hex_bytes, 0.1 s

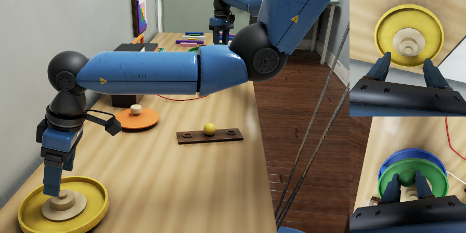R 193 370 1427, 1 100 0, -88 1 -47, 34. L -237 398 543, -26 97 1, -3 0 -100, 72. Base. Camera 495, -1 44 90, 100 1 0

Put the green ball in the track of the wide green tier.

7FA80B810800800800BDD8217FC87A8008008003CB800800800
